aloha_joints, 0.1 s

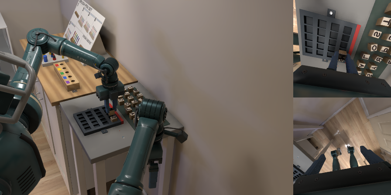R joints 101 18 -72 80 -83 113 -115, 478 -65 169, 0 0 -100, 0 -100 0, 110. L joints -17 118 13 111 -67 75 -43, 385 391 56, 0 0 -100, 93 36 0, 23. Torso joints 300. Base. Camera 359 -667 837, 14 82 -56, 99 -14 3
[-0.305, 2.055, 0.232, 1.940, -1.168, 1.316, -0.753, 0.21, 1.755, 0.313, -1.249, 1.398, -1.451, 1.971, -2.003, 1.00, 0.300, 0.000, 0.000, 0.000]

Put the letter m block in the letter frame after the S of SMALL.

[-0.317, 2.055, 0.231, 1.942, -1.175, 1.305, -0.751, 0.13, 1.755, 0.313, -1.249, 1.398, -1.452, 1.971, -2.003, 1.00, 0.300, 0.000, 0.000, 0.000]
